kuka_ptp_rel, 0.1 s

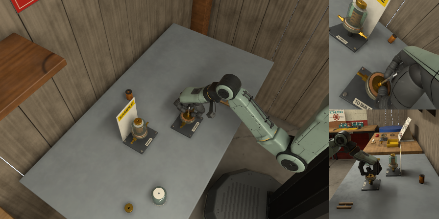R joints 20 -6 131 3 -89 -4, 484 -113 65, 0 0 -100, 97 -26 0, 10, tips 22 35 129, 24 77 131, 8 52 89, -13 48 79. Torso joints 681. Camera 414 503 974, 16 -55 -82, -96 -27 0

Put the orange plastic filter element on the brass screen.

PTP_REL {A1 -0.08, A2 0.16, A3 0.32, A4 -0.05, A5 -0.47, A6 0.09}
GRIP(10.4)
